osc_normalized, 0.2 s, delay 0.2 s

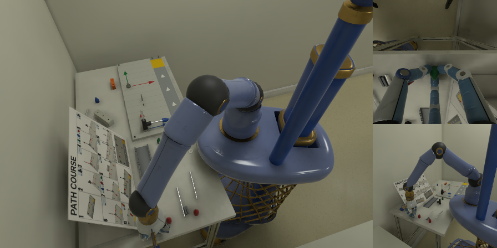R 368 381 17, 0 -1 -100, 98 -17 0, 14, tips 0 -15 146, 12 8 147, -14 8 146. Base. Camera 238 611 868, 4 -64 -77, -100 -5 -1

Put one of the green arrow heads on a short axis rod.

[0.000, 0.001, 0.029, 0.000, 0.000, 0.000, 1.00, 0.000, 0.000, 0.000, 0.000, 0.000, 0.000, 0.000, 0.000, 0.000, 0.000, 0.000, 0.000]
